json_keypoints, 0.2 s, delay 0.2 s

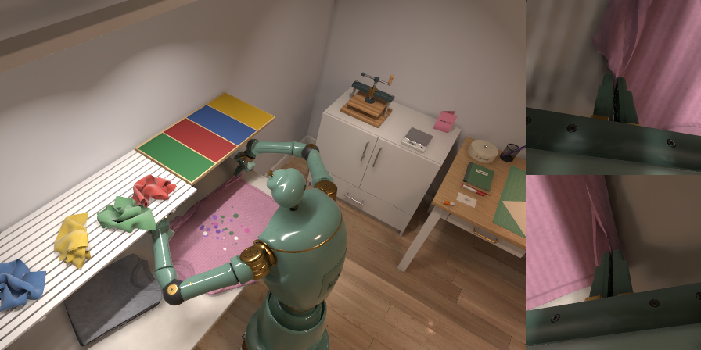R 641 -232 847, 28 36 -89, 96 -3 29, 2. L 600 303 865, 35 -32 -88, -93 -24 -28, 4. Base. Camera -328 868 2302, 41 -58 -70, -76 -64 8
{"right": {"points": [607.3, -274.7, 954.4, 630.0, -231.4, 844.2, 651.5, -232.2, 850.6]}, "left": {"points": [558.1, 340.7, 970.7, 589.1, 299.7, 861.6, 611.4, 305.5, 868.5]}, "base": [0.0, 0.0, 0.000]}

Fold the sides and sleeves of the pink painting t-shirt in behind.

{"right": {"points": [573.7, -278.4, 955.5, 602.0, -234.2, 846.9, 623.4, -233.5, 855.2]}, "left": {"points": [517.4, 340.1, 972.7, 553.2, 298.9, 865.2, 574.8, 302.0, 873.7]}, "base": [0.1, -0.2, 0.000]}
